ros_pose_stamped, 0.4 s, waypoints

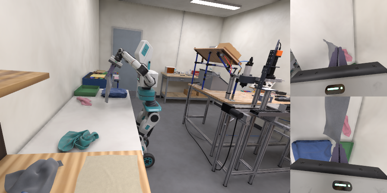R 487 -123 1212, 47 0 -88, 88 0 47, 3. L 486 278 1211, 47 0 -88, 88 0 47, 4. Base. Camera 397 1733 1455, -19 -94 -29, -98 17 9
right_pose: {position: {x: 0.4874, y: -0.1227, z: 1.2121}, orientation: {x: 0.685, y: 0.687, z: 0.173, w: 0.170}}
right_gripper: {position: 0.0025}
left_pose: {position: {x: 0.4855, y: 0.2781, z: 1.2110}, orientation: {x: 0.686, y: 0.686, z: 0.173, w: 0.170}}
left_gripper: {position: 0.0042}
base: {forward: 0.0000, left: 0.0000, turn_left: 0.000}

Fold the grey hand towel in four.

right_pose: {position: {x: 0.4999, y: -0.1230, z: 1.2101}, orientation: {x: 0.685, y: 0.687, z: 0.173, w: 0.170}}
right_gripper: {position: 0.0000}
left_pose: {position: {x: 0.4986, y: 0.2788, z: 1.2095}, orientation: {x: 0.686, y: 0.685, z: 0.174, w: 0.170}}
left_gripper: {position: 0.0000}
base: {forward: 0.0001, left: 0.0000, turn_left: 0.000}
